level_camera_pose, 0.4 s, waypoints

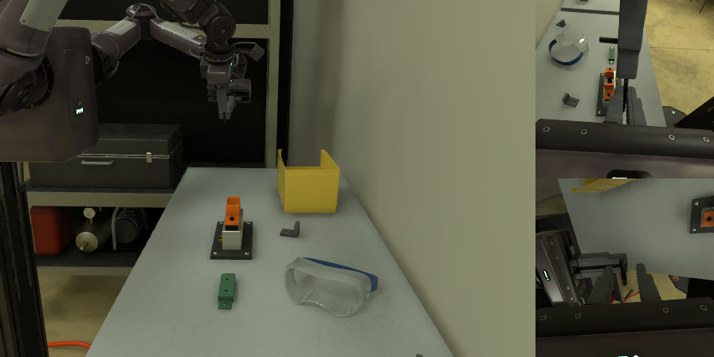R -104 153 1120, 2 87 50, -5 50 -86, 30. L -105 187 1148, -5 49 -87, -100 0 5, 4. Base. Camera 460, 1 30 95, 100 -2 0
R474538530502587550495550414030 L474547537495549413400500505004 B500500500

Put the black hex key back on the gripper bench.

R473527523502587550495550414030 L474547537495549413400500505000
